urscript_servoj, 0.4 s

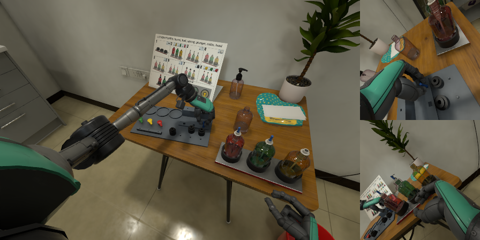R joints -23 43 -29 120 82 25 25, 376 -101 818, 53 84 -14, 84 -54 0, 15, tips 15 32 124, 23 61 125, 6 62 125, -10 40 66, -22 39 60. L joints 53 29 -36 61 76 -72 -61, 601 191 794, 1 0 -100, -36 93 0, 6, tips 15 -35 125, 24 -56 126, 6 -58 125, -10 -40 66, -21 -39 60. Torso joints 248. Base. Head 27 39. Camera 128 39 1303, 61 35 -71, 45 -89 -5
servoj([-0.4028, 0.7443, -0.5041, 2.0902, 1.4249, 0.4300, 0.4343]) # right
rq_move(216) # right
set_thumb([0.015, 0.032, 0.124]) # right
set_index([0.023, 0.061, 0.125]) # right
set_middle([0.006, 0.062, 0.125]) # right
set_ring([-0.010, 0.040, 0.066]) # right
set_little([-0.022, 0.039, 0.060]) # right
servoj([0.9165, 0.5001, -0.6306, 1.0637, 1.3179, -1.2519, -1.0627]) # left
rq_move(238) # left
set_thumb([0.015, -0.035, 0.125]) # left
set_index([0.024, -0.056, 0.126]) # left
set_middle([0.006, -0.058, 0.125]) # left
set_ring([-0.010, -0.040, 0.066]) # left
set_little([-0.021, -0.039, 0.060]) # left
set_torso([0.248])
set_base([0.000, 0.000, 0.0000])
set_head([0.4699, 0.6791])

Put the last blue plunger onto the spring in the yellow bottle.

rq_move(215) # right
set_thumb([0.015, 0.031, 0.124]) # right
set_ring([-0.010, 0.041, 0.066]) # right
set_little([-0.021, 0.039, 0.060]) # right
rq_move(255) # left
set_thumb([0.015, -0.040, 0.125]) # left
set_index([0.023, -0.048, 0.125]) # left
set_middle([0.006, -0.054, 0.126]) # left
set_ring([-0.011, -0.040, 0.066]) # left
set_little([-0.021, -0.038, 0.059]) # left
